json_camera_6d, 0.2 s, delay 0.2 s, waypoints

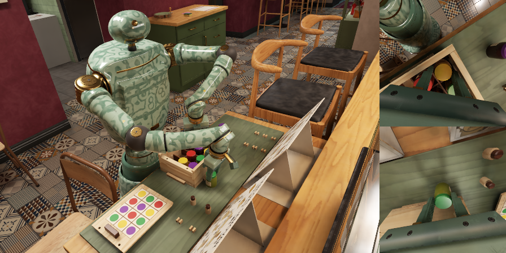R 92 191 1051, -9 75 65, -62 47 -63, 41. L 32 53 1256, 4 70 71, 99 -12 7, 46. Base. Camera 813, -7 -83 -55
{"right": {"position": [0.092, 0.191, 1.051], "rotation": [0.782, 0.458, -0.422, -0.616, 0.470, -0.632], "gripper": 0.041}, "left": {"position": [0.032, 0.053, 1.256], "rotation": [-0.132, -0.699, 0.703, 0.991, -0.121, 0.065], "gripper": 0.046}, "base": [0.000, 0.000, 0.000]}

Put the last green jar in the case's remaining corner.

{"right": {"position": [0.090, 0.165, 1.034], "rotation": [0.782, 0.459, -0.422, -0.616, 0.469, -0.632], "gripper": 0.031}, "left": {"position": [0.030, 0.028, 1.239], "rotation": [-0.134, -0.691, 0.710, 0.990, -0.128, 0.061], "gripper": 0.046}, "base": [0.000, 0.000, -0.001]}
